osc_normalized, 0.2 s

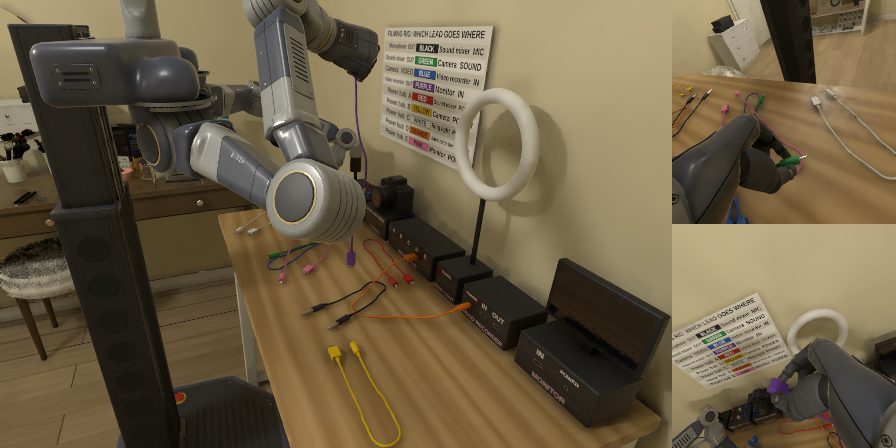R 408 -122 512, 29 81 -50, 94 -34 0, 5, tips 15 32 124, 16 59 125, 6 45 62, -10 43 55, -22 42 51. L 397 292 67, -26 22 -94, 64 77 0, 0, tips 16 -36 124, 16 -58 125, 6 -45 62, -10 -42 56, -22 -42 51. Base. Camera 131 -900 567, 27 87 -43, 96 -29 0

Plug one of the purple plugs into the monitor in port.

[0.022, -0.050, -0.004, 0.000, 0.000, 0.000, 1.00, 0.010, -0.001, -0.005, 0.000, 0.000, 0.000, 0.000, 0.000, 0.000, 0.000, 0.000, 0.000, 0.000, 0.000, 0.000, 0.000, 0.000, 0.000, 0.000, 0.000, 0.000, 1.00, 0.000, 0.000, 0.000, 0.000, 0.000, 0.000, 0.000, 0.000, 0.000, 0.000, 0.000, 0.000, 0.000, 0.000, 0.000, 0.000, 0.000, 0.000]
